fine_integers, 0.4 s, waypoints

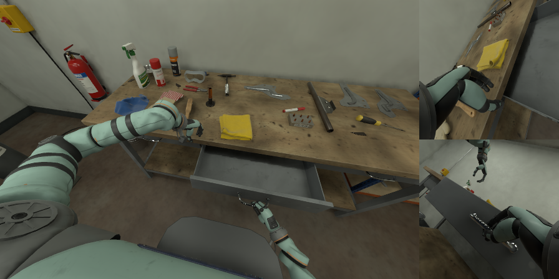R 292 -131 42, 59 50 -64, 58 29 76, 0, tips 13 40 103, 17 48 104, 4 33 99. L 455 161 247, 0 0 -100, -86 50 0, 30, tips 13 -18 104, 18 -61 105, 3 -61 105. Base. Head 12 48. Camera 96 16 702, 61 14 -78, 21 -98 -1
29212,-13147,4246,12774,22629,11478,0,1323,3991,10260,1695,4754,10372,418,3291,9942,45525,16084,24699,-15632,27238,11,3025,1296,-1795,10429,1784,-6094,10501,332,-6065,10513,0,0,0,2105,8395

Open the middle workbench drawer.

27487,-13096,4514,12753,22606,11458,23,1326,6804,8556,1689,2912,9369,510,2721,9503,45503,16096,24715,-15627,27232,3,3151,1287,-1792,10431,1768,-6107,10512,358,-6135,10542,-39,30,0,2128,8382
